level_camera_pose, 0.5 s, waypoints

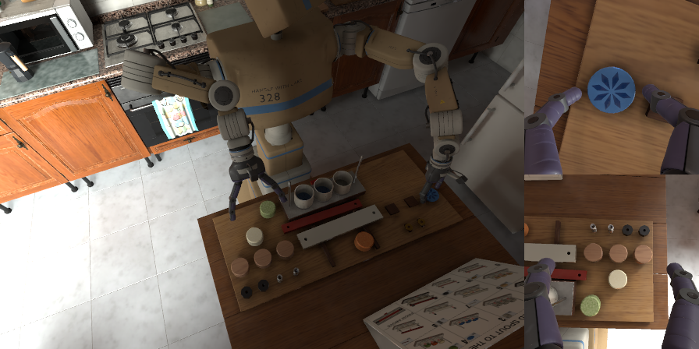R -61 704 383, 19 84 -51, -94 0 -35, 126, tips 0 -74 146, 0 74 147. L 532 928 538, 14 98 -16, -76 0 -65, 71, tips 0 44 146, 0 -43 147. Base. Camera 963, -6 82 57, 100 7 0
R485676346519584449406500465126t500500500i500500500 L633732385514598484424500435071t500500500i500500500 B500500500

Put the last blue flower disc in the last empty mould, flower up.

L633733385514598484424500435058t500491500i500509500
